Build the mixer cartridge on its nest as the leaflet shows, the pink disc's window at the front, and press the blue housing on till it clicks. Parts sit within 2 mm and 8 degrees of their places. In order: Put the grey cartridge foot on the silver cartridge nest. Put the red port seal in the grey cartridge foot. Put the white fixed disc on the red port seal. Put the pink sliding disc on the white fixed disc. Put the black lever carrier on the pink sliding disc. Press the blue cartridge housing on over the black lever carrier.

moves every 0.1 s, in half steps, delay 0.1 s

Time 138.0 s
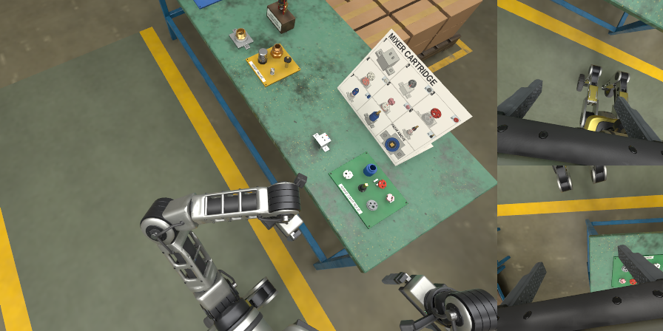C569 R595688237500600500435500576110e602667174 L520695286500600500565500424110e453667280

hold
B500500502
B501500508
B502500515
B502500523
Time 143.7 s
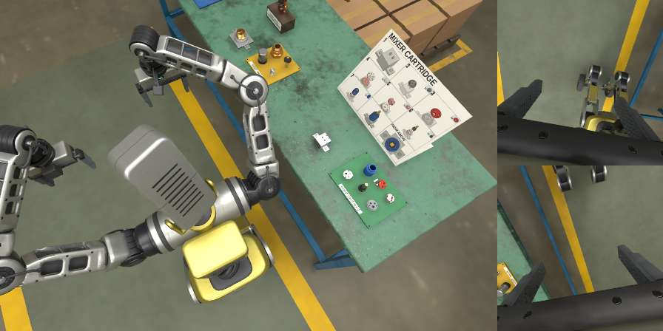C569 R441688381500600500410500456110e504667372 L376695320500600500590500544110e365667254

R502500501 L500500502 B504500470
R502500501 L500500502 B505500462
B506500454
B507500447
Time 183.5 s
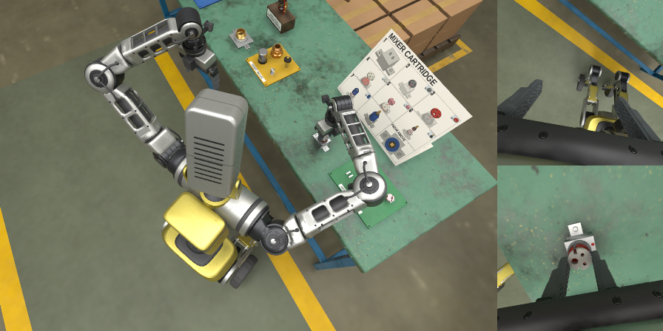C569 R576753379500600500587500550033e587693307 L464695403500600500579500438110e399667385

R500506500
R500506500
R500506500
R500506500
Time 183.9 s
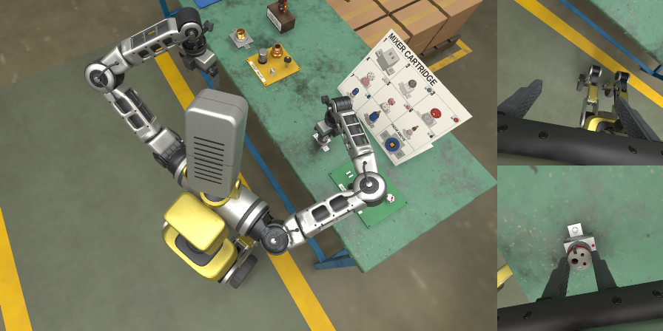C569 R576754379500600500587500550033e587694307 L464695403500600500579500438110e399667385

R500504498
R500504498
hold
hold
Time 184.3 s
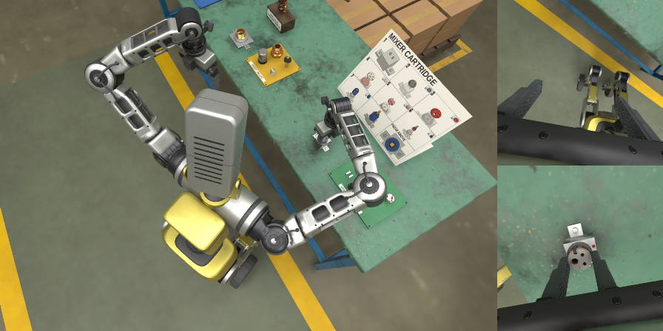C569 R576755379500600500587500550033e587694307 L464695403500600500579500438110e399667385

R500502500500500500515
R500502500500500500510
R500500500
hold
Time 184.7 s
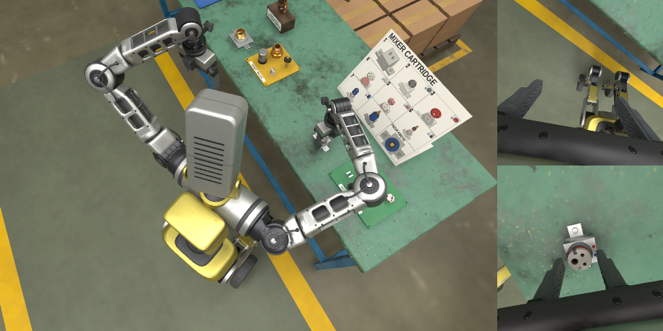C569 R576755379500600500587500550043e587694307 L464695403500600500579500438110e399667385

hold
hold
hold
R500488500
R501474498500498500500
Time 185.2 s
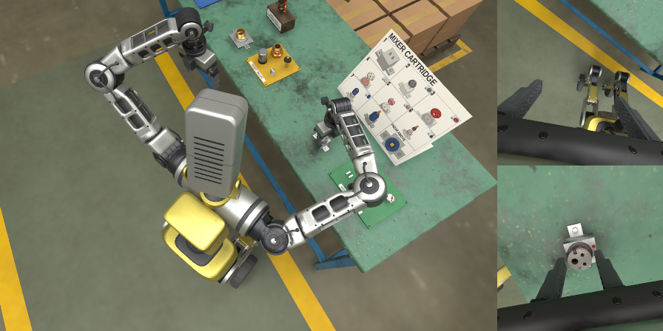C569 R576754379500600500587500550043e587694307 L464695403500600500579500438110e399667385

R508464490500496500500
R518458481500492500500
R529462473500490500500
R535470467500488500500
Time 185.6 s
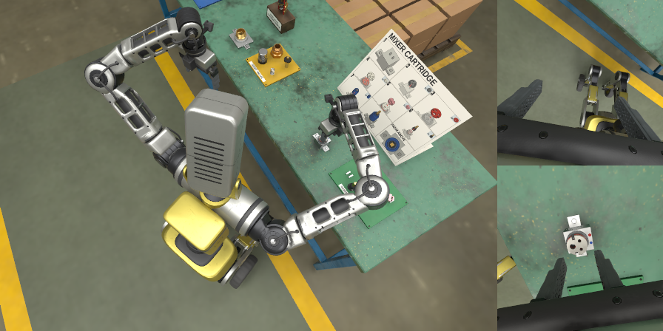C569 R580745375500600500584500555043e588691303 L464695403500600500579500438110e399667385

R538484460498486500500
R541498457498486500497
R543502457500488500500
R543502457500488500500
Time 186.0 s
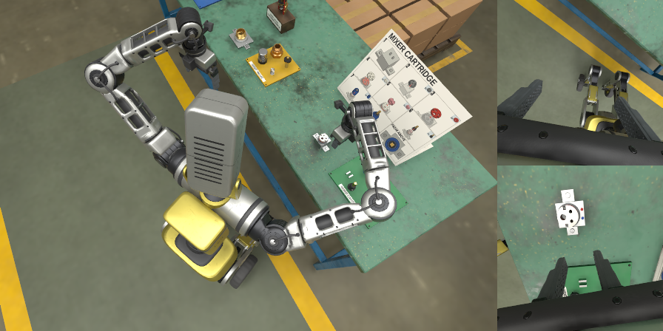C569 R589744366500600500578500563040e591693293 L464695403500600500579500438110e399667385

R542500459500488498500
R542502459500486498500e507504461
R542502459500486500500e506504464
R544502461500488500500
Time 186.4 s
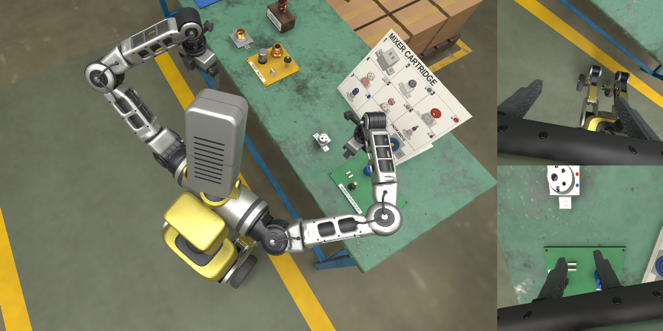C569 R598744356500600500571500571040e593694284 L464695403500600500579500438110e399667385

R542502461500488500500
R540502460498488500500
R539502458498488500500
R541502455500486500500
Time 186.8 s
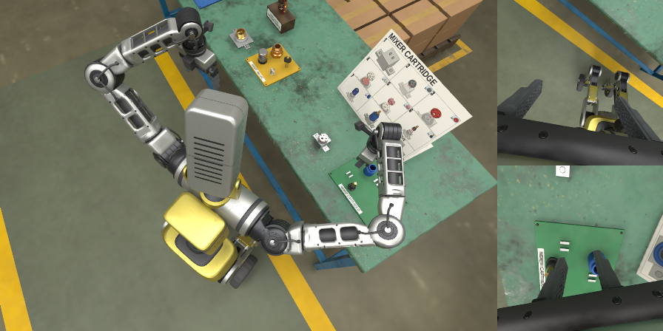C569 R608744347500600500564500577040e594697277 L464695403500600500579500438110e399667385

R541500455500486500500
R541500457500488500500
R539500458500488498500
R539502456500488498500
